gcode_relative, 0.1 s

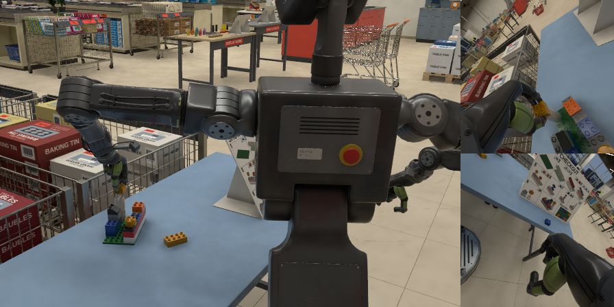R 310 -276 102, 0 0 -100, 71 71 0, 26, tips 16 18 106, 16 76 108, 6 43 74, -10 40 67, -21 39 60. L 372 556 125, 0 -1 -100, -100 8 0, 26, tips 15 -26 124, 24 -66 126, 6 -67 125, -10 -42 56, -22 -42 51. Base. Camera -972 184 748, 94 2 -35, 2 -100 2

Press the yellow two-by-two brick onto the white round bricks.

T1 G91 G1 X0.0 Y0.0 Z0.0 A0.0 B0.0 C0.0 S26.7
T2 G91 G1 X0.7 Y0.6 Z-1.2 A0.0 B0.0 C0.3 S10.8
